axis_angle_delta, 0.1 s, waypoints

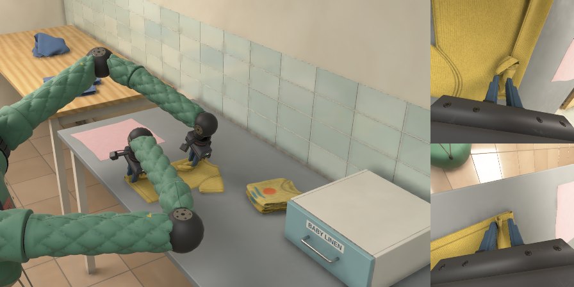R 560 249 30, -13 42 -90, -26 86 44, 24. L 798 266 50, -12 41 -90, -27 86 43, 16. Base. Camera 364 -1455 1020, 26 85 -45, 96 -29 1

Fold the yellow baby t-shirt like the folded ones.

right position: 0.0 0.1 -0.2; rotation: -0.94 -0.33 0.03 6.6
left position: -0.8 1.8 1.0; rotation: -0.96 -0.28 -0.05 7.8; gripper: 0.9
base: 0.0 0.0 0.0
